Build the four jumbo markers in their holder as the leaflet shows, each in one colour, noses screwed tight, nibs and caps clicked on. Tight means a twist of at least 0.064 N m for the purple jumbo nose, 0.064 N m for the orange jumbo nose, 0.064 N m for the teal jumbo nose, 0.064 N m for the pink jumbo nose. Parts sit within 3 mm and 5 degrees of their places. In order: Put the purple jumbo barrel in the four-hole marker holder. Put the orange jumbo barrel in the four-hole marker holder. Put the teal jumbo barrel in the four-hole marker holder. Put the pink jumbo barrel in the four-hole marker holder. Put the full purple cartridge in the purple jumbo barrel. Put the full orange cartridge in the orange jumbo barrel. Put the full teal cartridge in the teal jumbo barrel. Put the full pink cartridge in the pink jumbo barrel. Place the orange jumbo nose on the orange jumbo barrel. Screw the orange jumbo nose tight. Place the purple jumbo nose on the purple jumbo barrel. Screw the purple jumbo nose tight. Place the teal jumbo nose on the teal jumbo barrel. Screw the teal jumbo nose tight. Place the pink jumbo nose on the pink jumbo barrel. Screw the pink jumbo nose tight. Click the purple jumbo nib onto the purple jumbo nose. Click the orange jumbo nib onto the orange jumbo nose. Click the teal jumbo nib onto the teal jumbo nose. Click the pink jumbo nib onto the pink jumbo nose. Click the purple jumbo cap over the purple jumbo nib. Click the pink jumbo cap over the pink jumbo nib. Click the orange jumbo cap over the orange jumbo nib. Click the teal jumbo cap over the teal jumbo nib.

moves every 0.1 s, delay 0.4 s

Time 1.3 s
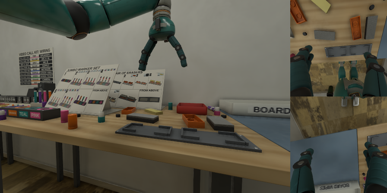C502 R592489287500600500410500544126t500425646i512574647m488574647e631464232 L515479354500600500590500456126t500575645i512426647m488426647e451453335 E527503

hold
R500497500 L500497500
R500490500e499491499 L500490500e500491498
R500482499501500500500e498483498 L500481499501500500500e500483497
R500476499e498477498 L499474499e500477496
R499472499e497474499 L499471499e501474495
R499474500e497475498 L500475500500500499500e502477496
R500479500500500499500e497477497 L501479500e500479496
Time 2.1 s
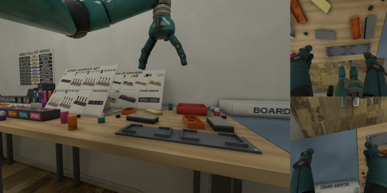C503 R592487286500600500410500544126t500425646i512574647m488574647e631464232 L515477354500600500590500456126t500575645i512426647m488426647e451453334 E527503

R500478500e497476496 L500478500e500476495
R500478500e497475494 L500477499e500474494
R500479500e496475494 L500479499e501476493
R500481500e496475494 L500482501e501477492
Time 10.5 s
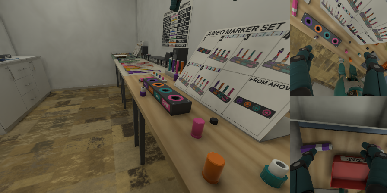C523 R682540206500600500410500457115t500433646i512565646m488565646e622467164 L538475346500600500579500439126t500575645i512426647m488426647e471447332 E538524

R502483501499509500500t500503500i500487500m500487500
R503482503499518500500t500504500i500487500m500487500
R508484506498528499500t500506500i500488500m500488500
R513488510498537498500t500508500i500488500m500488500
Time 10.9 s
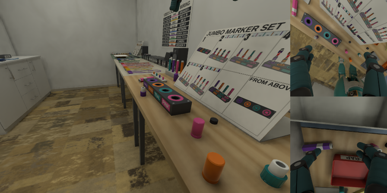C523 R682537206500600500410500457090t500446646i512553646m488553646e621466163 L538475346500600500579500439126t500575645i512426647m488426647e470447332 E538524

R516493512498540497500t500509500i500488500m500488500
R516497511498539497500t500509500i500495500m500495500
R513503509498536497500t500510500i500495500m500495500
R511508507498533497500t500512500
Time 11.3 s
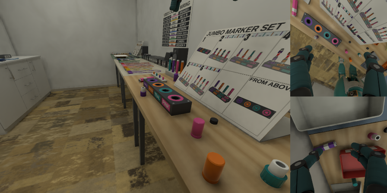C523 R685530208501600498401501489069t500451646i512538646m488538646e622464166 L538475346500600500579500439126t500575645i512426647m488426647e471447332 E538524

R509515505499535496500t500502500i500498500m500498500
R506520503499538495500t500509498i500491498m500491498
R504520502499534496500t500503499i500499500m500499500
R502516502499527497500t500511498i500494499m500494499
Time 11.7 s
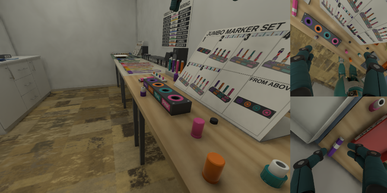C523 R691529212503600494411505545049t500463646i512529647m488529647e624467178 L538475346500600500579500439126t500575645i512426647m488426647e471447332 E538524

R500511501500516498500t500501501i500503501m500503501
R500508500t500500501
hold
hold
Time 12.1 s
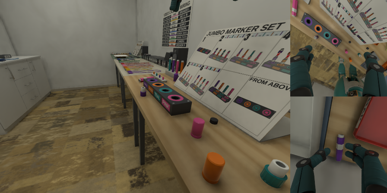C523 R693537213504599491445510583037t500471645i512524646m488524646e624472185 L538475346500600500579500439126t500575645i512426647m488426647e470447332 E538524

hold
hold
R500500500
hold
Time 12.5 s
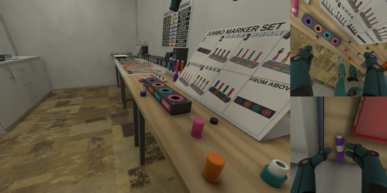C523 R693540213505599490453511588037t500472646i512527647m488527647e624474186 L538475346500600500579500439126t500575645i512426647m488426647e470447332 E538524

hold
R500507500499500499500
R500514500
R500517500
R501516500
R500512500
R500507500
R500503500
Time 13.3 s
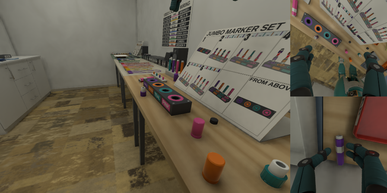C523 R693543213506599489453512587037t500472646i512527647m488527647e624475187 L538475346500600500579500439126t500575645i512426647m488426647e471447332 E538524

hold
hold
R500502500
Ri500501501m500501501
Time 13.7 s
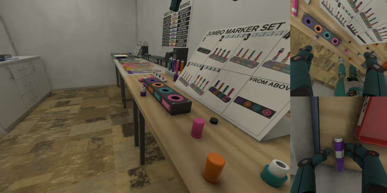C523 R694548213506599490453512588037t500472646i512527646m488527646e623478188 L538475346500600500579500439126t500575645i512426647m488426647e471447332 E538524

Ri500502501m500502501
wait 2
Rt500508500i500492500m500492500
Rt500512500i500488500m500488500
Rt500512500i500488500m500488500
Rt500503499i500498499m500498499
Rt500505498i500498499m500498499
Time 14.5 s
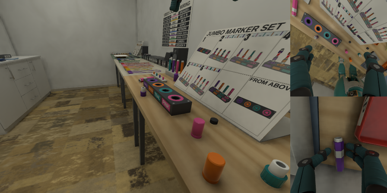C523 R694548213506599490453512588037t500472646i512526647m488526647e623478188 L538475346500600500579500439126t500575645i512426647m488426647e471447332 E538524

Rt500508496i500496498m500495498
R500498500i500495498
R500492499t500508497i500493498m500493498
R498480499
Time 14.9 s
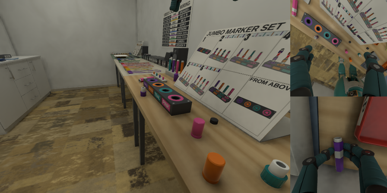C523 R694548213506599490453512588021t500480646i512518647m488518647e623478188 L538475346500600500579500439126t500575645i512426647m488426647e471447332 E538524

R494467499
R486461499m500494498
R475461498500499501500
R466464497500498501500
